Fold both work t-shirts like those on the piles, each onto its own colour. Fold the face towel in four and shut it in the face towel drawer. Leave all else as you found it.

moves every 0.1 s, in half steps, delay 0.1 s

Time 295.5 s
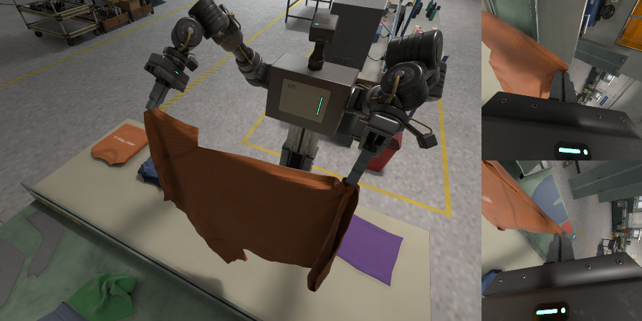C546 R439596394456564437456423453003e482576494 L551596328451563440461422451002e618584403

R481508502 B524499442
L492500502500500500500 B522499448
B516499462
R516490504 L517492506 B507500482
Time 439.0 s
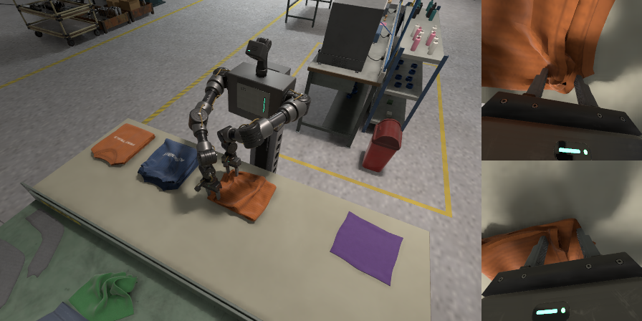C546 R470795464511599494415513552056e449706524 L495796507508599487415514550051e519691477

R500506500
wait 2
R502504499500500500492 L502508499502500499492
R503504498500500500490 L503508498501500497490
R504506495499500498490 L505508497
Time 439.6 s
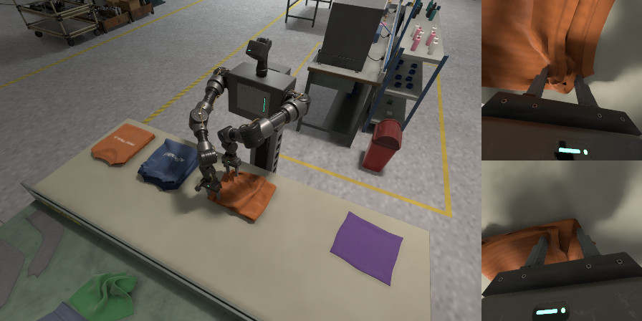C546 R470795464511599494415512552056e449706524 L495796507508599488414513550043e519691476

R504504495501500497490 L507506496499500498490
R504504495501500497490 L508506495500500500490
R505504497500500500490 L507506496500500500495
R505504497500500500490 L506506494
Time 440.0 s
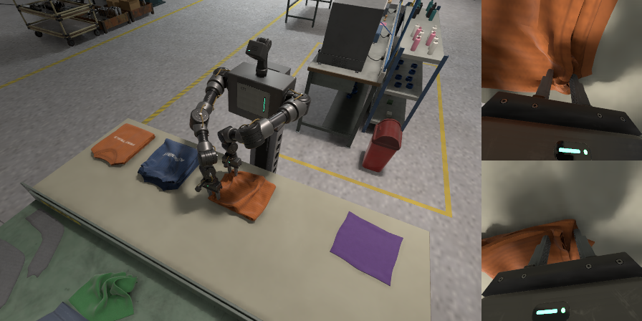C546 R471795464512599494416514552038e451706524 L497796507509599487415514550028e519691476

R503504498500500500490 L504506495499500498493e497498502
R505506497 L504506495
R502506496500500500490 L502506496500500500493
R503506498499500498490 L504506495
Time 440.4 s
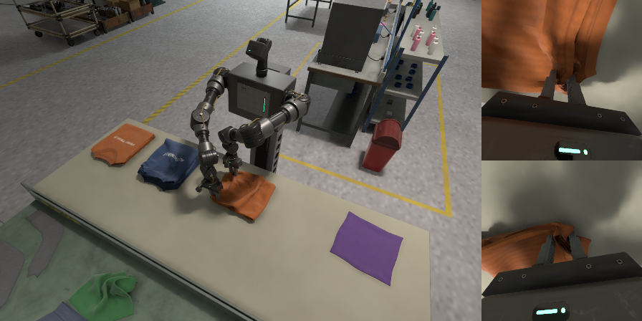C546 R472795463512599493416514552019e452706523 L497796506510599486415515550016e519690476

R503506498500500500490 L505506497500500500494
R503506498500500500491
R502508496500500500494 L502508496502500499494
R504508495 L504506495502500499494
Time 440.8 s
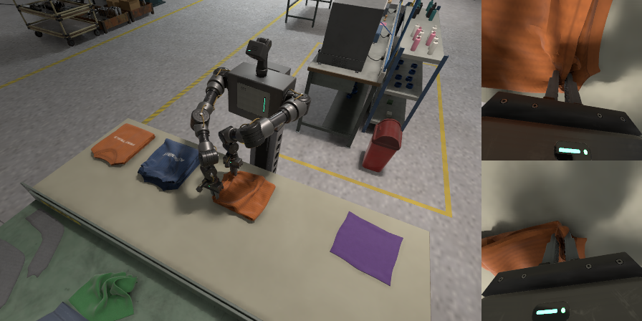C546 R473795463513599493416515552011e451706524 L498795506510599486415516550006e519690476

R507508496500500500494 L504508495
R505510497500500500495 L506508494
R503510498 L506508494
hold
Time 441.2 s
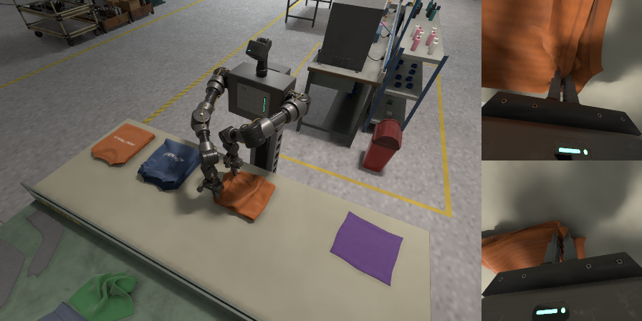C546 R474795462513599492416516552009e452706523 L499795505510599487415515550006e520690475

L504506495
L504506495499500498500
R502510499502500499500
hold
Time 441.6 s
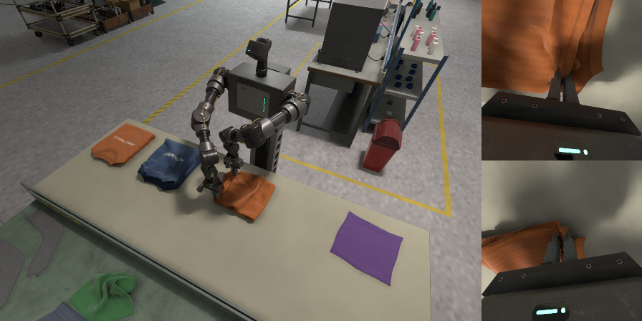C546 R474795462513599492416516552009e452706523 L499795505510599486415516550006e520690475

hold
hold
R503488498 L504486495501500502500
R507468496 L507464496502500503500
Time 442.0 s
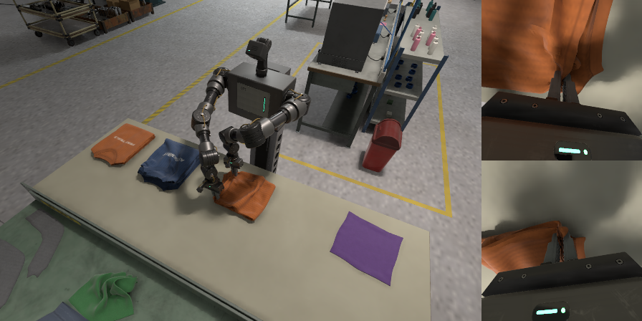C546 R474793462514599493416516552008e452705523 L499793505510599486415515550006e520689475

R507452493 L510448494502500503500
R510446494 L511444495502500503500
R511442495 L511444495500500504500
R511448495 L508448495500500507500
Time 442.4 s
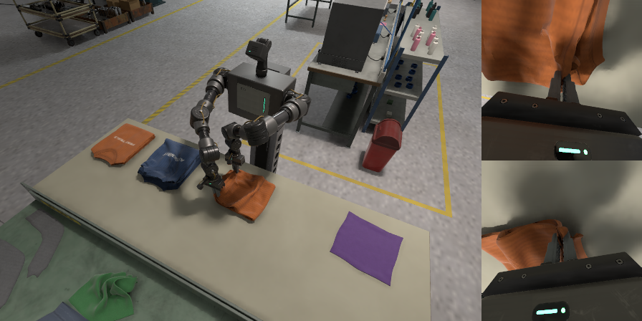C546 R476784461514599493416515552008e452699522 L501784504507599487415512550006e525681472

R507468496 L507466496
L503488498
R500500500
hold
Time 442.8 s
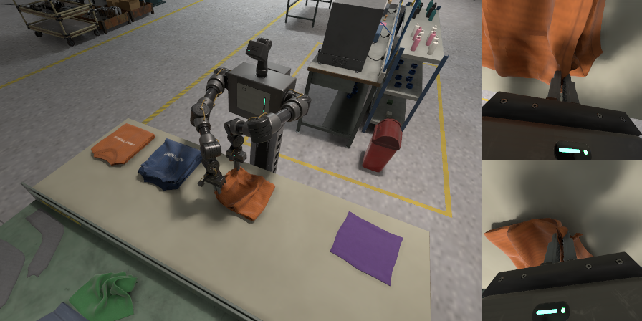C546 R477780460514599493416515552008e453696522 L502779503505599487414511551006e527677470

hold
hold
R500500500
hold
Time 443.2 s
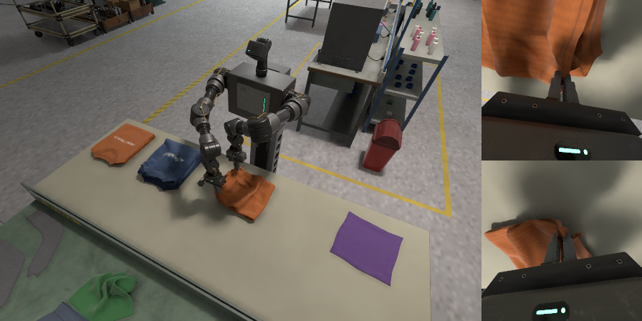C546 R477780460514599493416515552008e452696522 L502780503505599487414511551006e527677470

R497508502 L498506501499500498500
R495516503 L497510499
R496526505 L497518499498500497500
R496534505 L497522499498500497500
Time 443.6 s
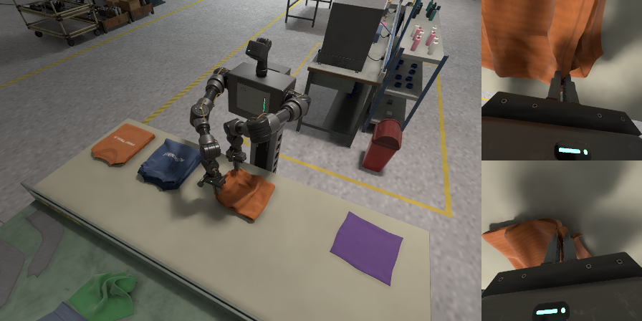C546 R476782461514599493416515552008e452698522 L502782503506599486415512550006e526679471

R495538508 L496526500498500497500e485516510
R495538508 L496526500498500497500e485516510
R494536506 L497526499498500494500e485516510
R496534505 L498526501
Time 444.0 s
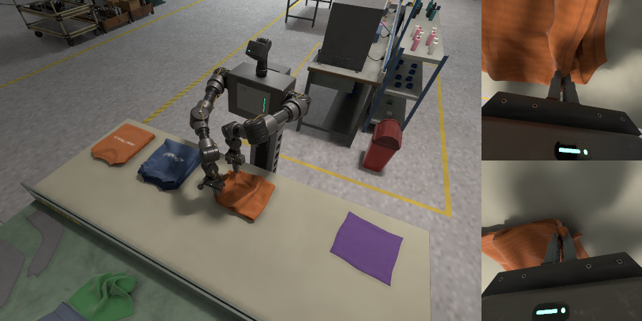C546 R475791462514599493416516552008e451703523 L501787503510598485415516550006e523682473

R498528504 L498522501500498496500
R498522504 L500514500501498497500
L500506500501500497500
hold
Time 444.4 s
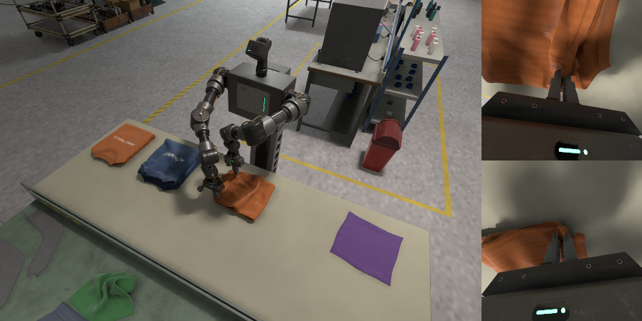C546 R474794463514599493416516552008e451705524 L501790503512598486415517550006e521685474

hold
hold
L502508499503500505500
R498502501 L504516500505500511500
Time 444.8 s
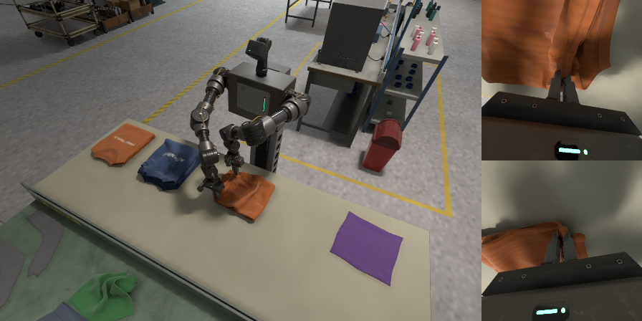C546 R474794463514599492416516552008e451705524 L501790503511598486415516550006e522685474

L507520500506500513500
R500500500 L508518502506500513500
L506512501505500508500
L501506502
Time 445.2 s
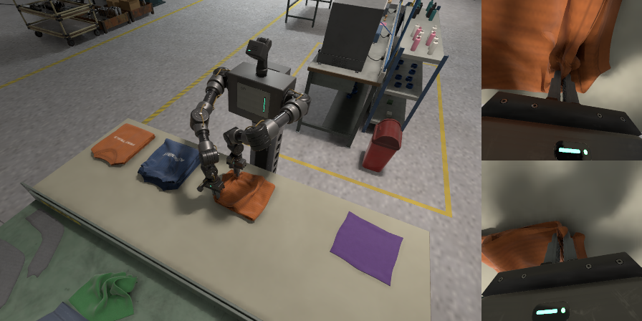C546 R474793463514599493416516552008e451705524 L502794503503599490414507551006e527689469

hold
hold
hold
L499504503503500505504
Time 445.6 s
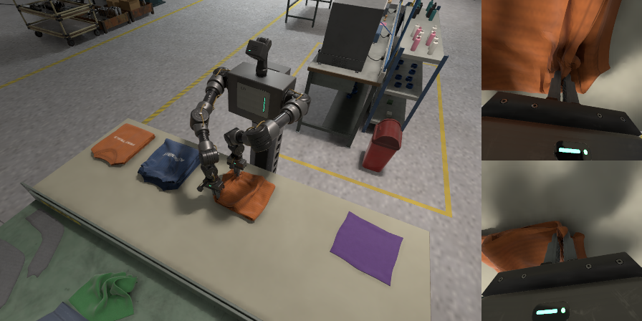C546 R474793463514599493416516552008e451705524 L502794503503600490414507551006e527689469

L497504507505500511512
L494504506506502513500
L493504507506502510520
L493502507504500507500
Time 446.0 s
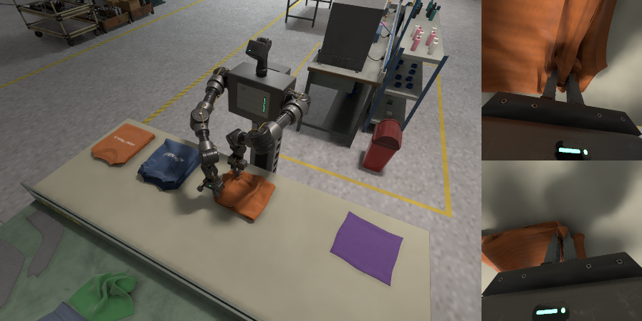C546 R474793463514599493416516552008e451705524 L501794505495600494414499551028e531690466

L494502506503500505509
L492502505
L492502505501500502509
L488502508501500502500
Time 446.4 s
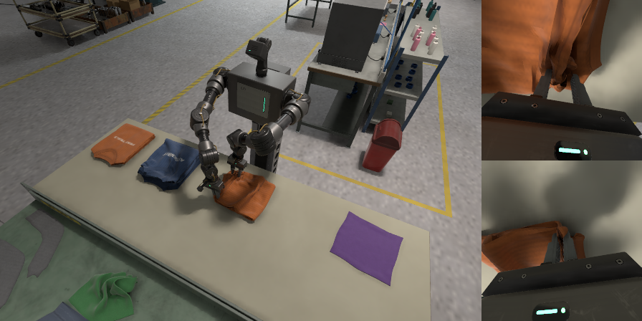C546 R474793463514599493416516552008e451705524 L500794506493600495414496551046e531691466

L489502505
L491502504
hold
hold
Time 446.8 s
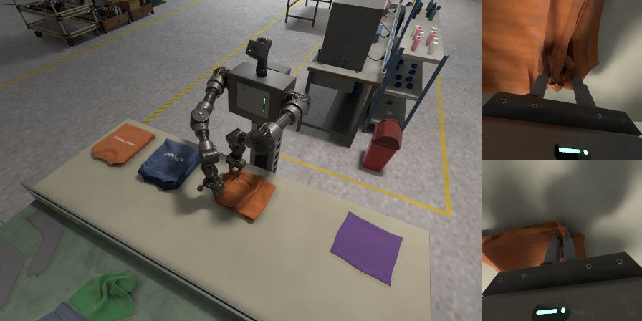C546 R474793463514599493416516552008e451705524 L498794506493600495414496551046e530691467

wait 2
L500506500497500495500
L500508500495500489500
L500510500493500485500
L500510500493498485500
